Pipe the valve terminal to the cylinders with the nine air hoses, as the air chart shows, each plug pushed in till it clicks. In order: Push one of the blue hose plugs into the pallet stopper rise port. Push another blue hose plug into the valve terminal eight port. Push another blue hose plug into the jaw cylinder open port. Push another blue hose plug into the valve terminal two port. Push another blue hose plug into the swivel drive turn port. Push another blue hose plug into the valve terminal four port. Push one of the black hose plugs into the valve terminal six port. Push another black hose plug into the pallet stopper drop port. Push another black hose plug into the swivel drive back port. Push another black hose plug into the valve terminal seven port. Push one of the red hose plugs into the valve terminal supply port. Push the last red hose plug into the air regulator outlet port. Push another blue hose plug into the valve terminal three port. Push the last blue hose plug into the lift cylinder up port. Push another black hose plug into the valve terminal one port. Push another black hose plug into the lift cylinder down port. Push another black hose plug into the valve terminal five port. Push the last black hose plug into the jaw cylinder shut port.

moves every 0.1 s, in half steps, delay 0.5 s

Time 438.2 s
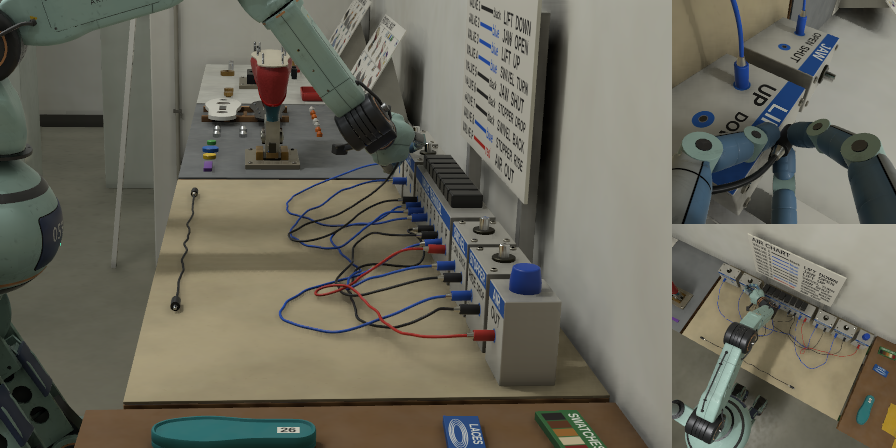C516 R533608764534536587531409525008t500488646i510506646m489506646e454522700

R482510498516528512500
R485510498516528512500
R487512499517530511500
R487516499517530511500
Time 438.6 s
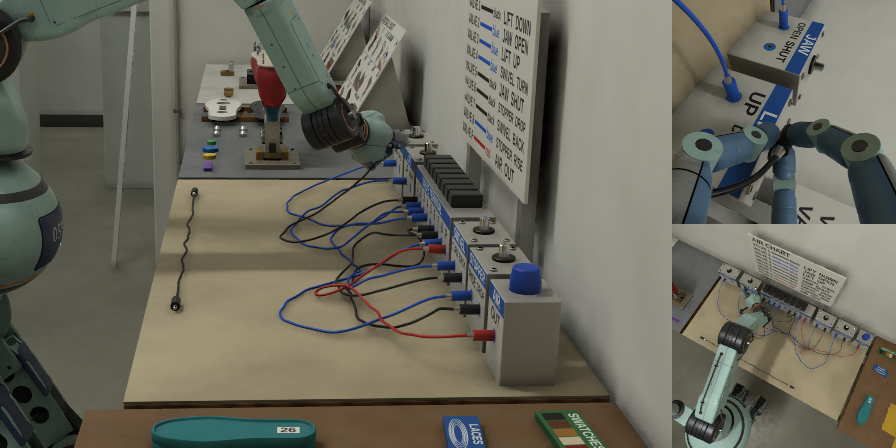C516 R527605763548530583542409509008t500488646i510506646m489506646e451514701

R487518501517530511500
R488518500517530511500
R491520499516528512500t500516491i479488486m522487485
R494520498516530512500t500514492i482490488m519489487
